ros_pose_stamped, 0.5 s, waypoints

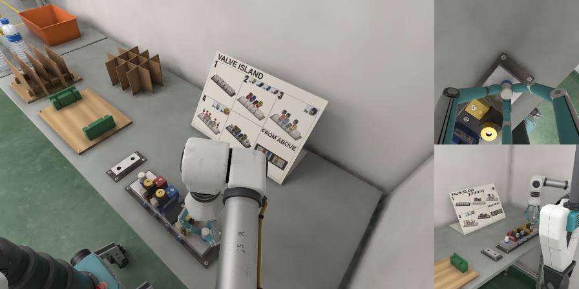R 392 -359 76, -2 0 -100, -99 -17 1, 17, tips 0 -15 199, 14 8 199, -12 7 199. Base. Camera 215 -532 696, 51 42 -75, 65 -76 2
pose: {position: {x: 0.3915, y: -0.3590, z: 0.0758}, orientation: {x: 0.764, y: -0.645, z: -0.007, w: 0.004}}
gripper: {position: 0.0171}
thumb: {thumb_x: 0.0000, thumb_y: -0.0153, thumb_z: 0.1993}
index: {index_x: 0.0138, index_y: 0.0077, index_z: 0.1991}
middle: {middle_x: -0.0115, middle_y: 0.0075, middle_z: 0.1992}
base: {forward: 0.0000, left: 0.0000, turn_left: 0.000}

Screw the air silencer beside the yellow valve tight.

pose: {position: {x: 0.3909, y: -0.3597, z: 0.0764}, orientation: {x: 0.765, y: -0.644, z: -0.007, w: 0.005}}
gripper: {position: 0.0232}
thumb: {thumb_x: 0.0000, thumb_y: -0.0190, thumb_z: 0.1996}
index: {index_x: 0.0169, index_y: 0.0093, index_z: 0.1990}
middle: {middle_x: -0.0145, middle_y: 0.0088, middle_z: 0.1995}
